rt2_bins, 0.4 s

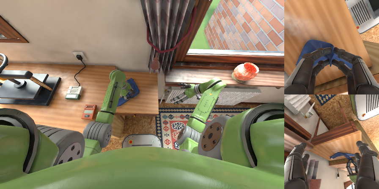R 438 -270 872, 26 48 -84, -87 50 1, 126, tips 18 -74 147, 18 74 147, -18 74 147, -18 -74 147. L 457 97 820, 3 -13 -99, -82 56 -10, 0, tips 19 10 145, 18 -6 143, -18 -9 145, -18 7 144. Base. Camera 95 -2 1545, 45 -1 -89, -2 -100 0

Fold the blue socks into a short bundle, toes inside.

0 128 128 128 128 128 128 0 128 128 128 128 128 128 128 128 128 128 128 128 125 137 119 134 129 114 255 128 128 128 128 128 128 128 128 128 128 128 128 128 128 128
